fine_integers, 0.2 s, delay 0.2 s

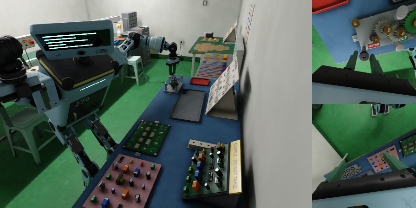R 379 -395 345, 0 0 -100, 0 100 0, 110. L 238 728 89, 0 -1 -100, -19 -98 1, 36. Base. Camera 1027 -575 682, -51 69 -51, 81 59 -2
37859,-39496,34488,1,31400,-13,11000,23825,72784,8870,31214,-2947,37,3577,0,0,0

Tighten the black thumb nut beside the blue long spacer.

37839,-39494,34508,-9,31399,-10,11000,23826,72725,8907,29672,10027,-62,3577,4,1,1
